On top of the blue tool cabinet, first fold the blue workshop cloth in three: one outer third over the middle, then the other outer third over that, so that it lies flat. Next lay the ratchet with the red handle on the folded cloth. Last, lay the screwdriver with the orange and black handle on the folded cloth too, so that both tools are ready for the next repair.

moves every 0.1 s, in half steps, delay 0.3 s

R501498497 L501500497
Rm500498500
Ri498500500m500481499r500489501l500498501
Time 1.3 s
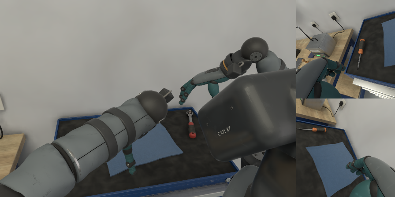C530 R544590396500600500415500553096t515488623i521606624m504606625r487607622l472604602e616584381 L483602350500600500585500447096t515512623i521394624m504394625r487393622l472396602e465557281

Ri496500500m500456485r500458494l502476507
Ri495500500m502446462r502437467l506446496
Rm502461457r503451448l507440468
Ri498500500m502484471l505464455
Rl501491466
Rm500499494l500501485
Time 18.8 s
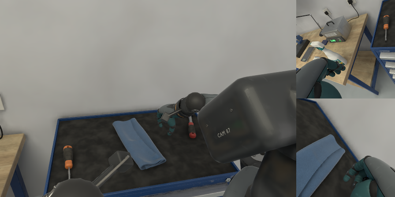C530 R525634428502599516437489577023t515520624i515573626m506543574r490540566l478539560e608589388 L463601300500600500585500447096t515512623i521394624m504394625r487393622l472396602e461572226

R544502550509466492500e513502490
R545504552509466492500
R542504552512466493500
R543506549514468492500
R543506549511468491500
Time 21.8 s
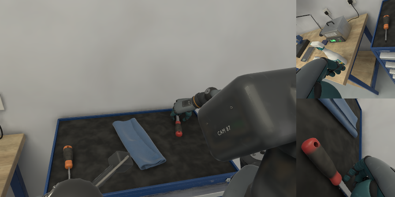C530 R545656473497591541400496503023t515520624i515573626m506543574r490540566l478539560e594595396 L463602300500600500585500447096t515512623i521394624m504394625r487393622l472396602e461571226

R498498497500502500500t500505500i500494500
R493498497500506500500t500505500i500494500
R496500498t500504500i500494500
Rt500504500i500494500
Rt500504500i500494500
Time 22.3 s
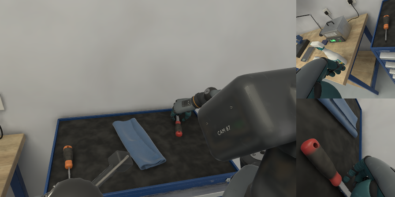C530 R544656473498591541400496505018t515523624i515569626m506543574r490540566l478539560e594595396 L463602300500600500585500447096t515512623i521394624m504394625r487393622l472396602e461571226

R501500497t500504500i500493500
Rt501505500i501493500
Rt501505500i500498499
Rt501505500
Rt501505500i500500499
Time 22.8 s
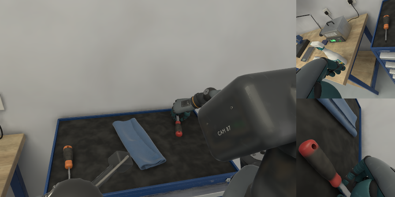C530 R544656473498591541400496506009t514529624i515561626m506543574r490540566l478539560e594595396 L463602300500600500585500447096t515512623i521394624m504394625r487393622l472396602e461571226

Rt501506500
Rt501506498i501493498
Rt502516494i503482493m500500497r500500498l501501498
R498498497t503525489i505472487r500500497
R500482496t503520492i504478491m500500497r500500497l501500497
R500460496t503517494i503481493m500500497r500500497l501500497
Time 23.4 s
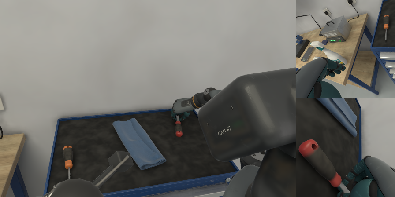C530 R544656473499591541400496506003t514534624i515561626m506543574r490540566l479539560e594595396 L463602300500600500585500447096t515512623i521394624m504394625r487393622l472396602e461571226

R501434497t502513496i502485495m500500497r500500497
R502424496t502517494i503483493m500500497r500500497l500500498
R502448496t502520493i503480492m500500497r500500497l500500498
Rt503523491i504477490m500500497l500500498
Rt504526489i505475489m500500497r500501497l500501498
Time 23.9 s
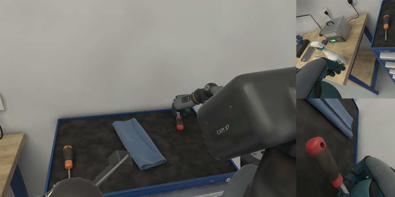C530 R544649473499591541400496506003t515534624i516559625m507544569r490540562l480539556e596594396 L463602301500600500585500447096t515512623i521394624m504394625r487393622l472396602e461572226

Rt504528488i506473487m500500497l500501498
hold
Rm500501498r499501499l500501499
R499494494
hold
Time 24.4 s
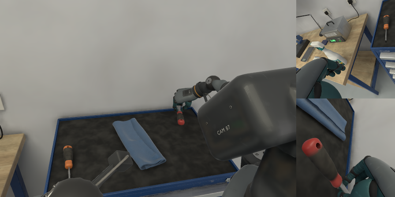C530 R544643473498591541400496506002t515534624i516558625m507544564r491541557l479540552e597593395 L463602301500600500585500447096t515512623i521394624m504394625r487393622l472396602e461572226

Rr500502499l500501499
hold
hold
R470490465500488500500
R439484434500476500500
R429482424500474500500
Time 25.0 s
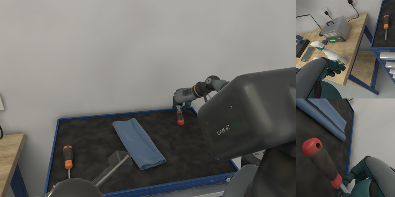C530 R544642473498591541400496506003t515534624i516558625m507545563r490543556l478542551e597593395 L463602300500600500585500447096t515512623i521394624m504394625r487393622l472396602e461572226

R429484424501474502500
R430490425501472502500
R431494427501472502500
R430500425503474501500
R429504424505474501500
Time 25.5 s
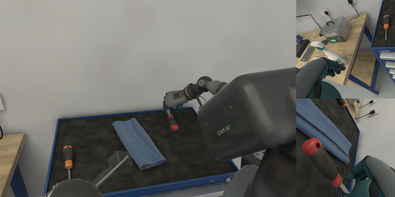C530 R527639456489591540401495484003t515534624i516558625m507545563r490543556l478542551e599592394 L463602300500600500585500447096t515512623i521394624m504394625r487393622l472396602e461572226

R430508425507474503500
R435514430505476504500
R457538451502484503500
R479558473501492502500
R494552490
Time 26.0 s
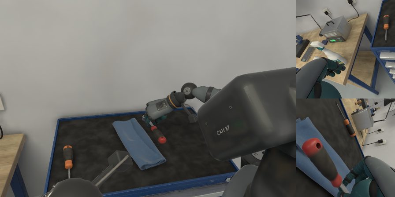C530 R508641438479589540408496462003t515534624i516558625m507545563r490543556l478542551e595593396 L463602300500600500585500447096t515512623i521394624m504394625r487393622l472396602e461571226

R501532497
R502514496
hold
Rt504529487i506472486
hold
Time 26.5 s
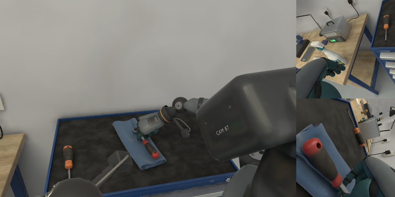C530 R502653431475589539411495455003t515534624i516558625m507545563r490543556l478542551e592596397 L463602301500600500585500447096t515512623i521394624m504394625r487393622l472396602e461571226

hold
R501498497
Rt503525490i504476489m500500501r500500501l500499501
Rt502508496i502492496m500498503r500499502l501498504
Rt501488500i499512500m500500506r500498505l501498506
Rt500481500i498519500m500499508r500498508l501498506
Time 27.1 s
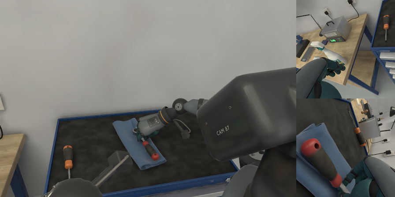C530 R502653431475589539411495455002t515535624i516559625m507545563r490543556l478542551e592596397 L463602300500600500585500447096t515512623i521394624m504394625r487393622l472396602e461571226

Rt500480501i498521501m500499505l500499502
Rt500489500i499510500m499500505r500499505l500500502
Rt499497500r500500502l500500502
Rt500501500i500499500r500500501
R501492497m500500501
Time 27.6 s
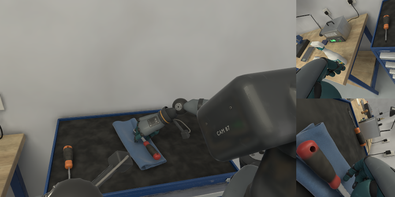C530 R502653431475589539411495455027t515518624i516576625m507543571r490541564l479539557e592596397 L463602300500600500585500447096t515512623i521394624m504394625r487393622l472396602e461571226

R501482497
R495460496
R483428491
R458428481501504497500
R426460465501506497500
